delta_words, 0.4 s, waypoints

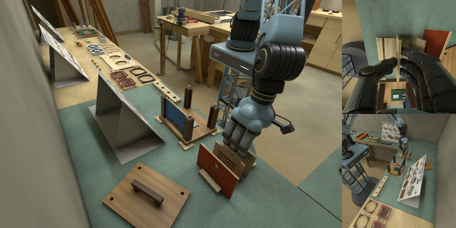R 235 440 402, -7 100 -5, -83 -9 -55, 1, tips 0 -14 176, 30 10 178, 0 10 178, -30 10 178. Base. Camera 554, 2 62 79, 100 -2 0

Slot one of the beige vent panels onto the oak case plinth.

R up 10 close 1t500516493i500492497m500492497r500492497 B500500500
